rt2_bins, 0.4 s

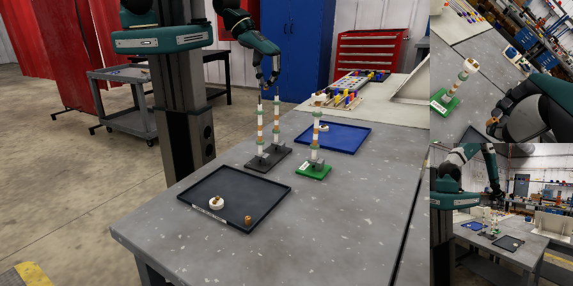R 126 516 300, 0 0 -100, 16 99 0, 7, tips 16 34 124, 21 58 125, 4 54 125. Base. Camera 838 821 473, -75 -52 -42, -54 84 -8

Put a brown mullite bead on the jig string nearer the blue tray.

0 68 117 126 128 130 155 255 128 128 128 128 128 128 128 128 128 128 128 128
